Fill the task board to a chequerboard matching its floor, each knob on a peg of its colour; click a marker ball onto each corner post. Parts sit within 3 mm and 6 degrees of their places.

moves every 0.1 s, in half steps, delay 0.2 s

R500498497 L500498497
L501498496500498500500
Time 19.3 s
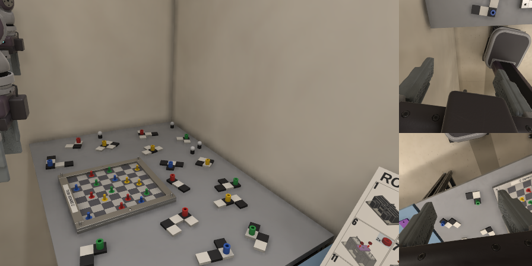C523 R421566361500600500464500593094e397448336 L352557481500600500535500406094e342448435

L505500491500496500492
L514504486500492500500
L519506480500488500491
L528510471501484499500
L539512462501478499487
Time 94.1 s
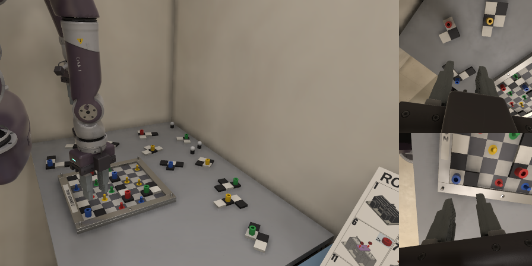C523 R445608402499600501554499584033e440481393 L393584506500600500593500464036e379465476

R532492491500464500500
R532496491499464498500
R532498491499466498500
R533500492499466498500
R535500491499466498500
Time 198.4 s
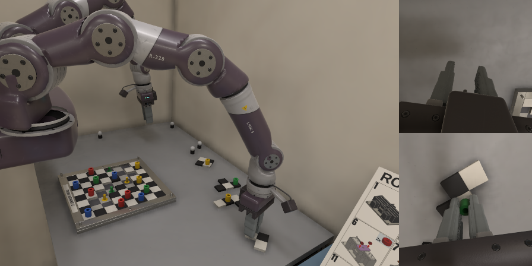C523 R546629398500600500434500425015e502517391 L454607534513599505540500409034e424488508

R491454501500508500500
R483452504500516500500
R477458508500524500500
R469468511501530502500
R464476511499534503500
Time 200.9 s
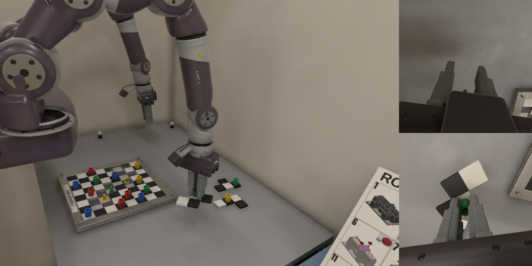C523 R506612413500600500417500556015e484488404 L454607534513599505540500409034e424488508

R464500511501534502500
R466500510501534502500
R469498508500536500500
R465496509500536500500
R463496510500534500500
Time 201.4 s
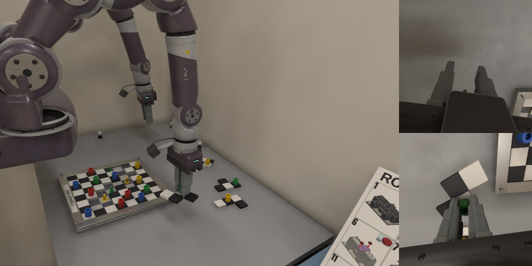C523 R496612416500600500442500581015e480487408 L454607534513599505540499409034e424488508

R464498511500534500500
R466498510500534500500
R466498510501536502500
R465498513501536502500e475500514
R464498514500534500500e469502511 Le499504498
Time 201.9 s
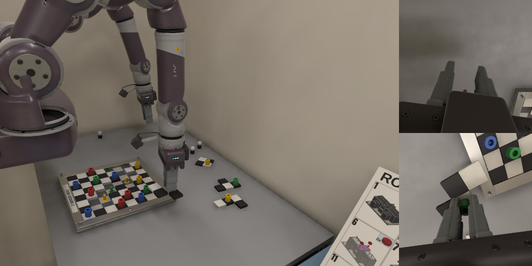C523 R487612419500600500472500596015e476485412 L454607534513599505540499409034e424488508

R463498512500534500500e467502512
R464498511500536500500e471500510 Le501502502
R466498510500536500500e478500514
R469496511500534500500e486496523 Le503500501
R467498512498534501500e484498523
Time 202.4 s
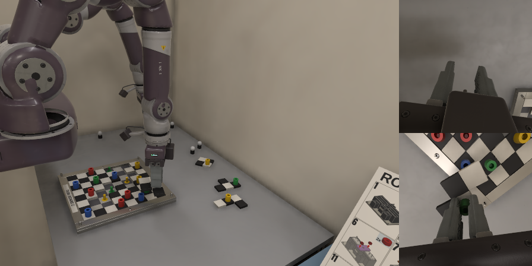C523 R478612422500600500503500600015e469486415 L454607534513599505540499408034e423488507

R465498513500534500500e474500515
R464496511500534500500e468500506 Le500500500
R463498510501536502500e467502505
R465498513501534502500
R467500512501534502500
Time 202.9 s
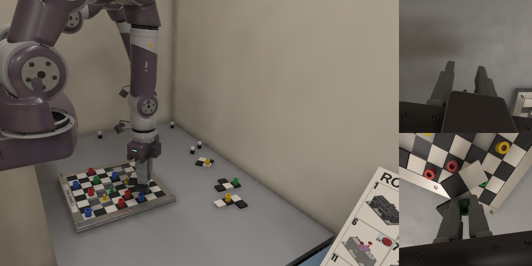C523 R468612426501600499540500592015e462485421 L454607534513599505540499409034e423488508

R467498512501536502500
R466498510500534500500
R466500510500534500500
R467502512501536502500
R467500512501534502500
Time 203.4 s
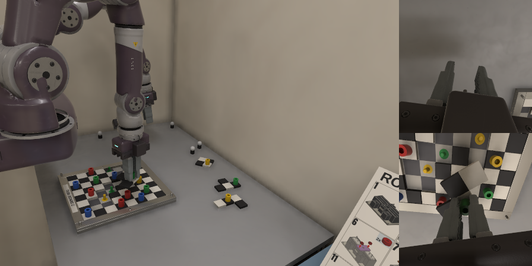C523 R458612429500600499568500573015e453486424 L454607534513599505540499409034e423488507

R467500512500534500500
R469504511500532500500
R471506510501528502500
R472506509503526501500
R476506506503524501500
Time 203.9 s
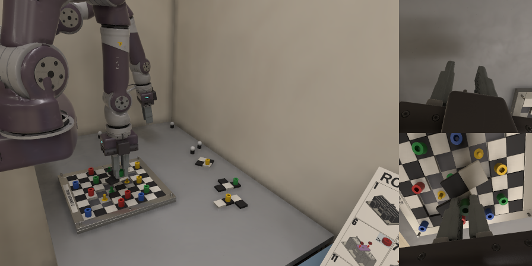C523 R449614433500600499588500547015e445487426 L454607534513599505540499409034e423488507

R479508504500520500500
R483512504500518500500
R486514504501516502500
R490516499
R495518496500504500500
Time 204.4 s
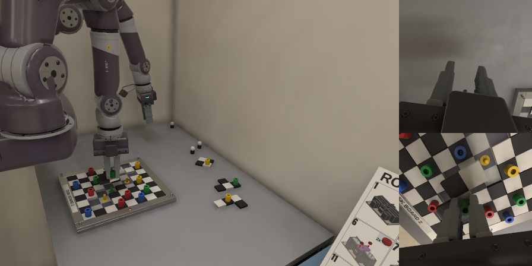C523 R443617435500600500596500528015e440491427 L454607534513599505540499409034e423488507

R498516497
R499510498
hold
hold
hold
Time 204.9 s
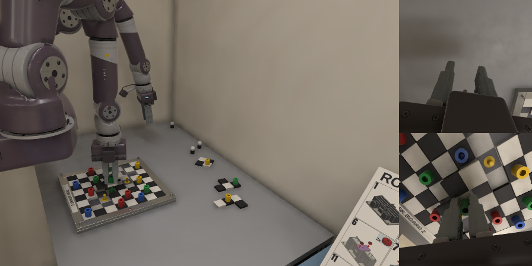C523 R442621435500600500597500525015e440494427 L454607534513599505540499409034e423488507

hold
hold
R499500496
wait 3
R501500497
R501502497500498500500
R501504497
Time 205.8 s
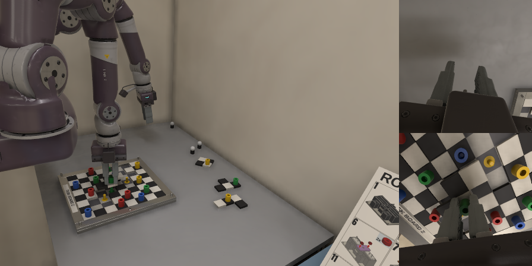C523 R442621435500600500597500525015e440494427 L454607534513599505540499409034e423488507

R501506497
R499508498
R499508498
R499506498
R500504500
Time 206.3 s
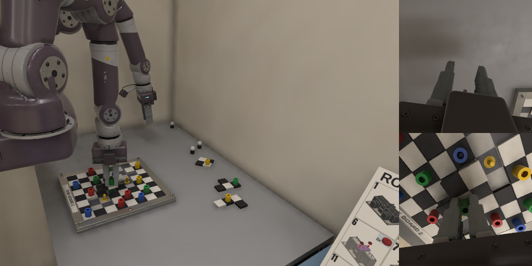C523 R443623435500600499597500525015e440496427 L454607534513599505540499409034e423488507

R500504500
R500504500
R500502500502500499500
hold
hold
